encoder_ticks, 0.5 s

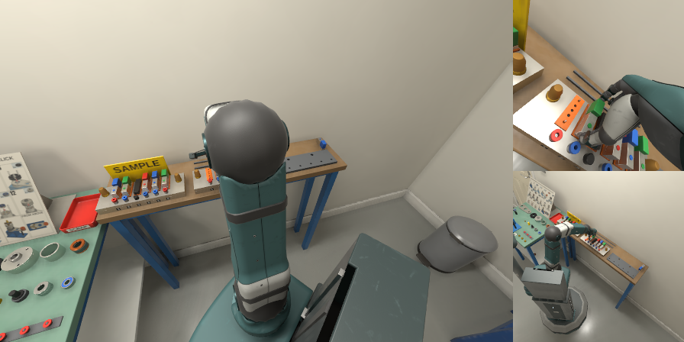R joints 34 5 122 16 3, 468 -259 68, 1 3 -100, 80 -60 -1, 43, tips 14 7 124, 15 85 125, 7 44 63. Torso joints 544. Base. Head -53 44. Camera -11 107 600, 43 -57 -69, -80 -60 0
2440,2105,3440,2233,2085,43,14,7,124,15,85,125,7,44,63,544,0,0,2048,1446,2548

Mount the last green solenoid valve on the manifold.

2438,2128,3450,2199,2086,28,18,48,115,19,45,115,7,45,63,543,0,0,2048,1446,2548
